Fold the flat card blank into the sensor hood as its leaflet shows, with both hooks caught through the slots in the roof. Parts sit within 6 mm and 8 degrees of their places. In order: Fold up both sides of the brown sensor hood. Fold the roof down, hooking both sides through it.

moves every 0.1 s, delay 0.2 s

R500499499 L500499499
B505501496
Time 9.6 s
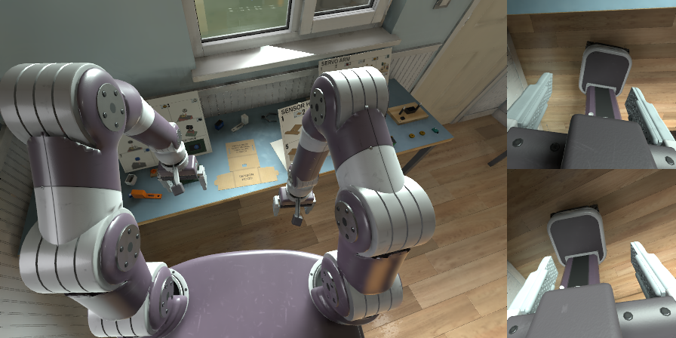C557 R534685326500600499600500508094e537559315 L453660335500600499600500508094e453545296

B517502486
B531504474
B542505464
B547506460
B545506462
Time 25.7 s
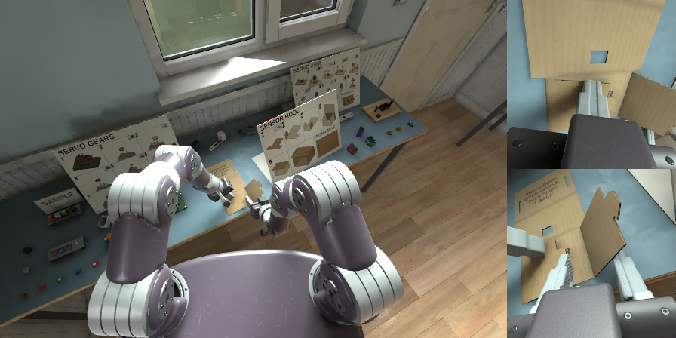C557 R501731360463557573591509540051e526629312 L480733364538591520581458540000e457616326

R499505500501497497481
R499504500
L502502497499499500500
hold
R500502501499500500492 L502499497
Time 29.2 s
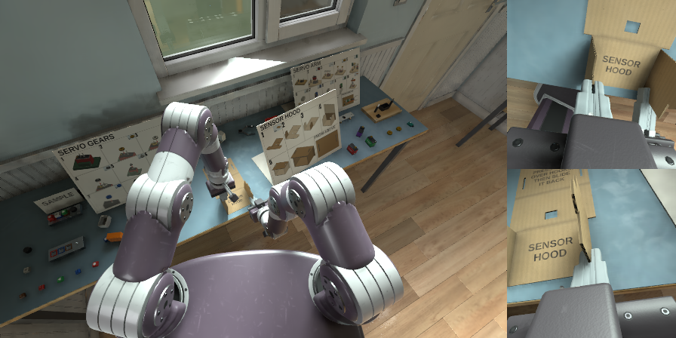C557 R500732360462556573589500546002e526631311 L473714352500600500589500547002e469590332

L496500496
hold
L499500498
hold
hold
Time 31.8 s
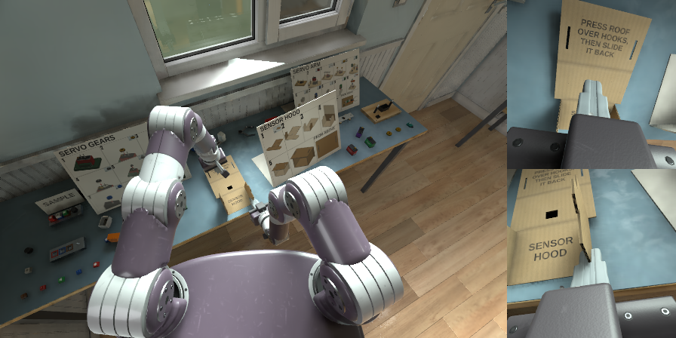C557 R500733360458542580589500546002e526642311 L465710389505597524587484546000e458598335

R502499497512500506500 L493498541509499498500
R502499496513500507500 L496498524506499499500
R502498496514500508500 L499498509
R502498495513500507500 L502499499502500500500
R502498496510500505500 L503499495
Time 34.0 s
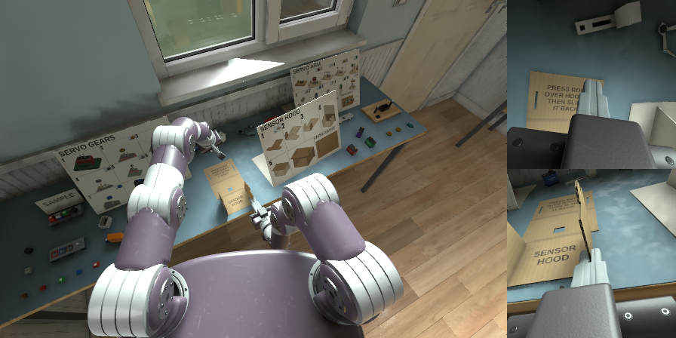C557 R501733359457534584589500546003e527645309 L461710411507592539585474545000e455610336

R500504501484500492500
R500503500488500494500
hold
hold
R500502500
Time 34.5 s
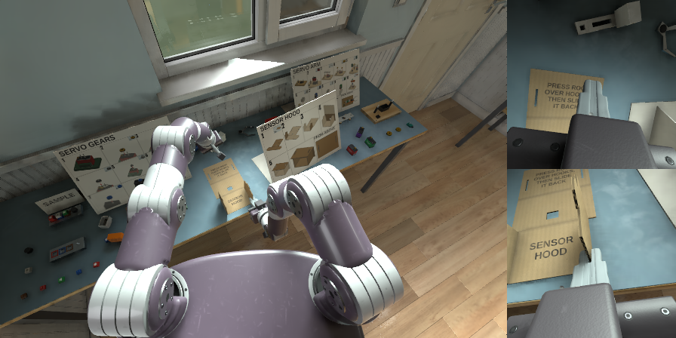C557 R500734360462555574589500546002e525633314 L461710411507592539585474545000e455610336

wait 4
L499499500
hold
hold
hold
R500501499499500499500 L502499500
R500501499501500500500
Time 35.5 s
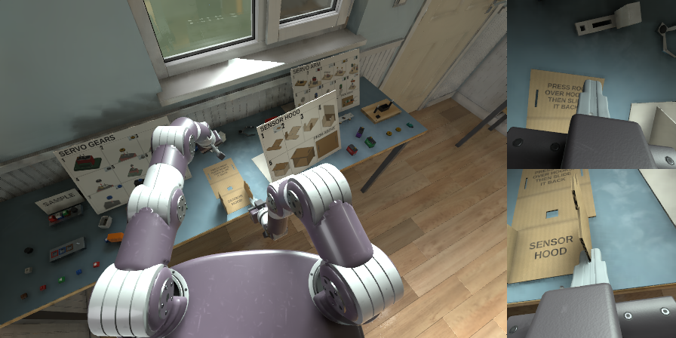C557 R500734360462556574589500546002e525633314 L461710411507592539585474545000e455611336

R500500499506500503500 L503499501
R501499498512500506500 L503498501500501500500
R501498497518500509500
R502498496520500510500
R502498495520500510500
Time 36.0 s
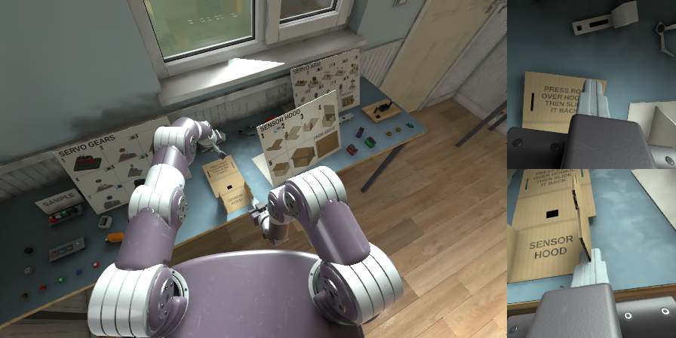C557 R500733359457535583589500546002e526642310 L462710411508592539586474544000e456611336

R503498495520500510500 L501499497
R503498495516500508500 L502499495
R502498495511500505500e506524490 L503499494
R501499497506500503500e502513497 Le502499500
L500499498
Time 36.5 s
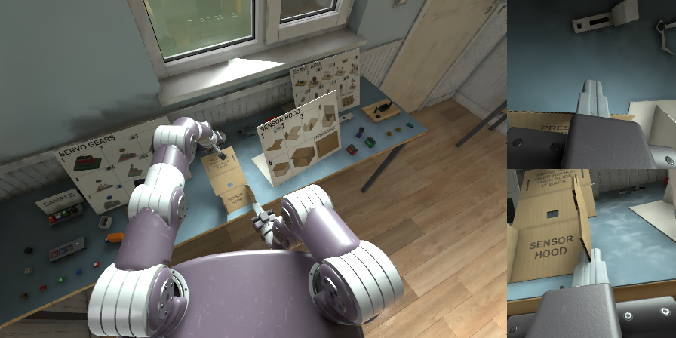C557 R501732358454505589589500546002e531661301 L463709410508592539586474544000e456609336

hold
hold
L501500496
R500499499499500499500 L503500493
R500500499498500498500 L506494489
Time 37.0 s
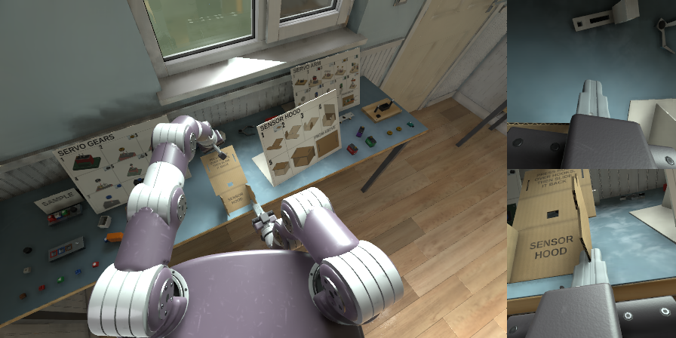C557 R501732358454503589589500546002e531662301 L463709409508592539586474544000e456608336

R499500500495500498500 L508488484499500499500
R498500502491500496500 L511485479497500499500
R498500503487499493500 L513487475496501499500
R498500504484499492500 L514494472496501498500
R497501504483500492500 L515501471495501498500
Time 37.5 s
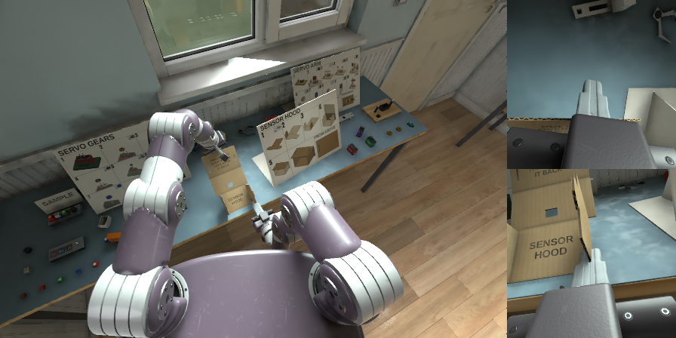C557 R501732358455519587589500546002e529652306 L467702402509592537586474544000e459596335

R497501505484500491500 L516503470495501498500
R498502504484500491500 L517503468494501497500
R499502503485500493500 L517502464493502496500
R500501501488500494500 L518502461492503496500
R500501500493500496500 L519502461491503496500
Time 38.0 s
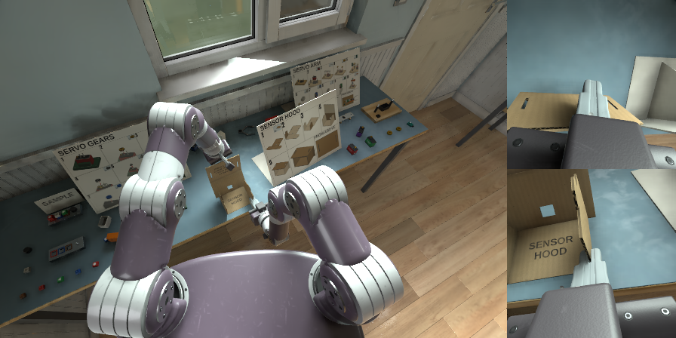C557 R500732360460551576589500546002e525634314 L475703386514595528586474545000e462589333

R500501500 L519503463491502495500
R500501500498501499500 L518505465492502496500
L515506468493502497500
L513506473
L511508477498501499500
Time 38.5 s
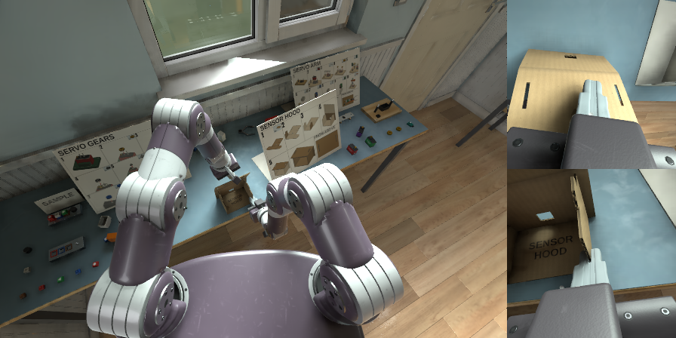C557 R500733360462556573589500546002e524631315 L486705366522597513586474545000e467586330

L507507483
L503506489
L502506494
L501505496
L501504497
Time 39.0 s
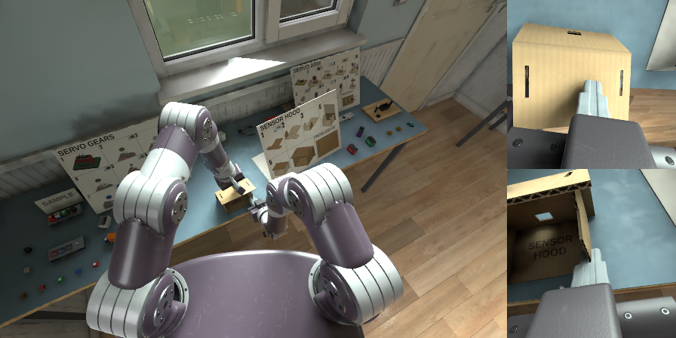C557 R500733360462557573589500546002e524631315 L489709360523597512586474544000e469588329

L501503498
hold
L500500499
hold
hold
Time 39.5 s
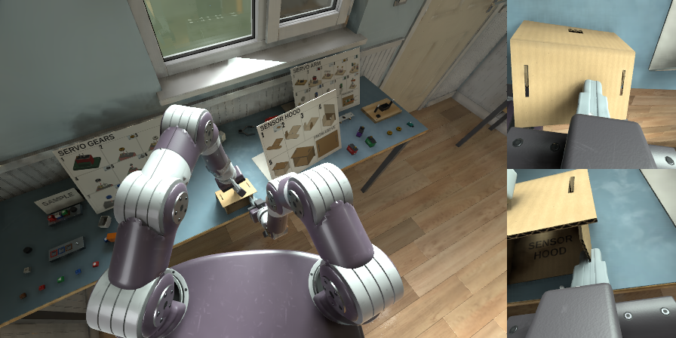C557 R500733360462557573589500546002e524631315 L489710360523597512586474544000e470589329

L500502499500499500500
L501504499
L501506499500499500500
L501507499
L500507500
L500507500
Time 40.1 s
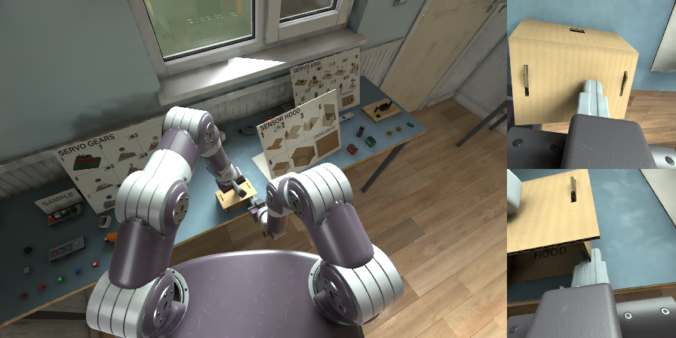C557 R500733360462557573589500546002e524631315 L489713360523597512585474546000e470591329

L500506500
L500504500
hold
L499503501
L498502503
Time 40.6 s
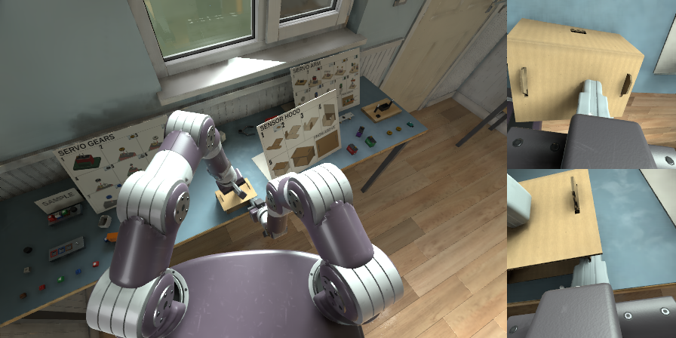C557 R500733360462557573589500546002e524631315 L489715360523597512585474545000e470594330

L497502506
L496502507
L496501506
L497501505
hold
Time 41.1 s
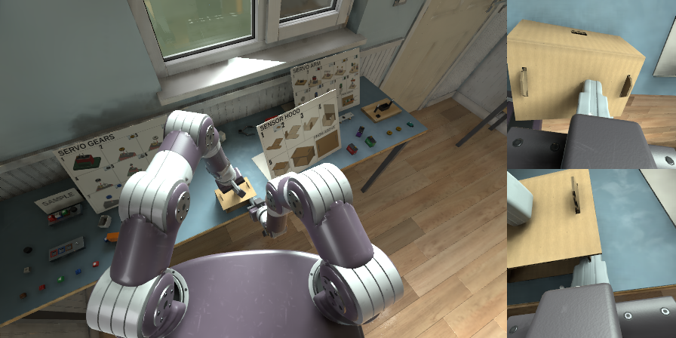C557 R500733361462557573589500546002e524631315 L488715362523597511585474546000e469594331

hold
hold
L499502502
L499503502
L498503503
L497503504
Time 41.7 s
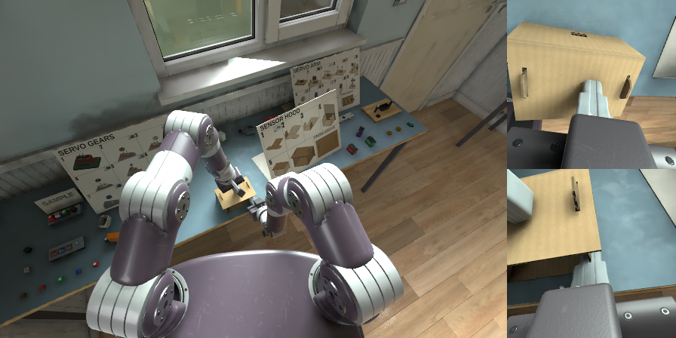C557 R500733361462557573589500546002e524631315 L488715362523597511585474546000e469595331

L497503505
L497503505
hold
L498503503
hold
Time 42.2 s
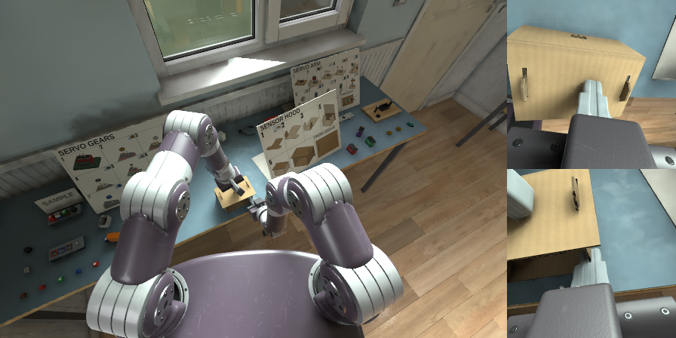C557 R500733361462557573589500546002e524631315 L487715363523597511585474545000e468595332

hold
R501499497
R501498497500500500520 L499503501
hold
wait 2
R500499500 L500502500
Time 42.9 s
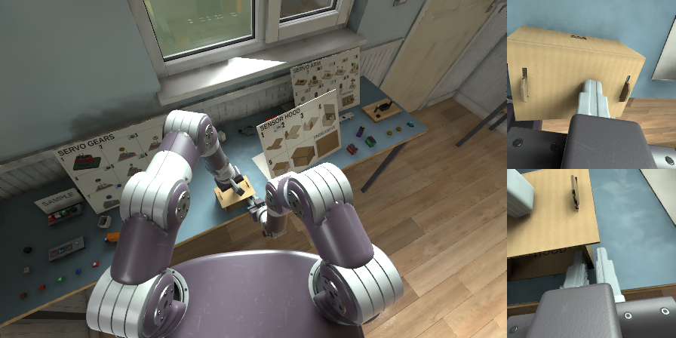C557 R500732360462557573589500546022e524631315 L487715363523597512585474545000e468595332

R502496497 L499498500
R504492491 L498491499
R508486482 L495478497
R513481475 L494466495
R519478473 L493460494
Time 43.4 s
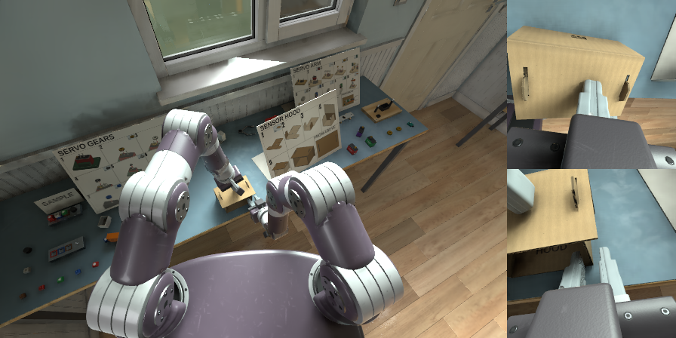C557 R502730357462557573589500546022e524627314 L487713362523597512585474546000e468590330

R524477476 L493460494
R524481483 L495468495
R520488490 L496479497
R512494496 L498489498
L499496498
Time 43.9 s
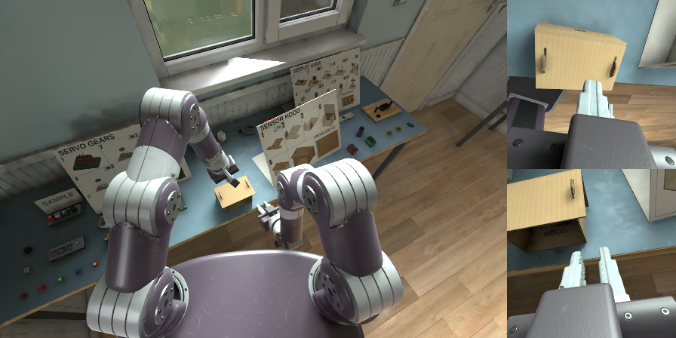C557 R513719346463557573589500546022e532618314 L483694361523597513585474545000e465574325

R500499499
hold
hold
hold
L500499499500500500540
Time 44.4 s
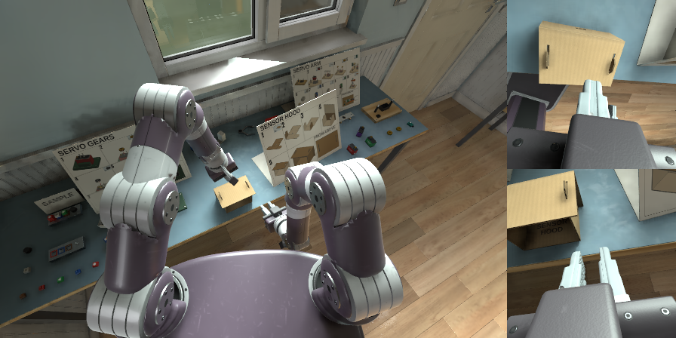C557 R515718345462557573589500546022e534618314 L483692361523597512585474546000e465573325

L500499499500500500540
L500500499500500500540
L500500499501500500540
L500499499501500500536
L500499499500500500500
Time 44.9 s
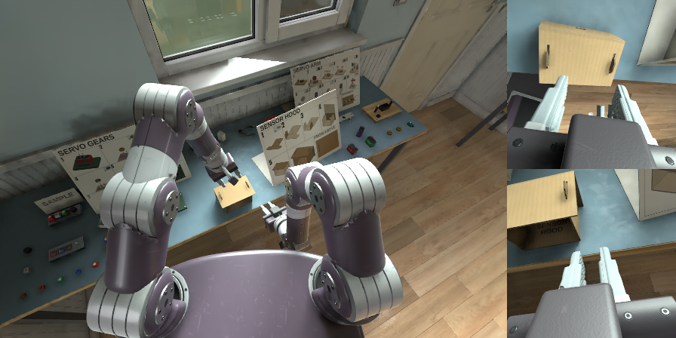C557 R515719345462557573589500546022e534618314 L483693361523597512585474546081e465573325

hold
hold
hold
hold
hold
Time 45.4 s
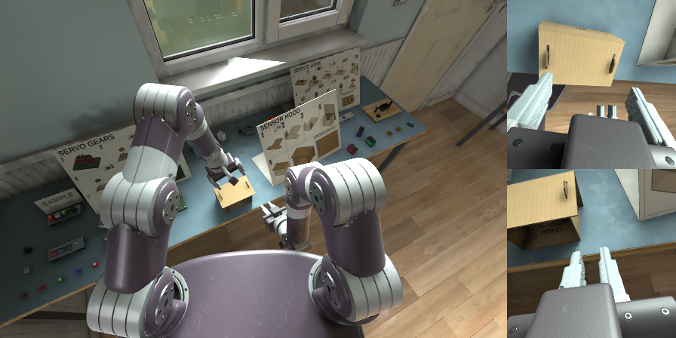C557 R515719345462557573589500546022e534618314 L483693361523597512585474546094e465573325

hold
hold
hold
hold
hold
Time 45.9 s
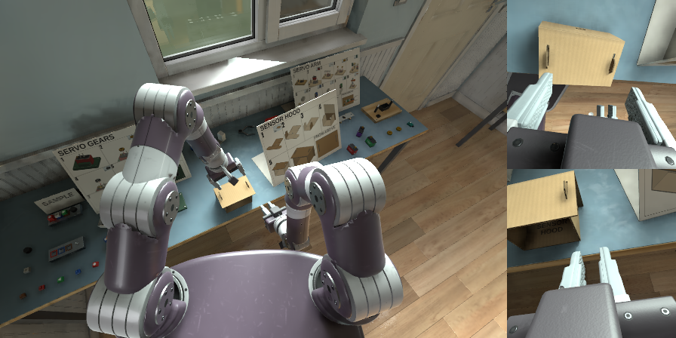C557 R515719345462557573589500546022e534618314 L483693361523597512585474546094e465573325

done
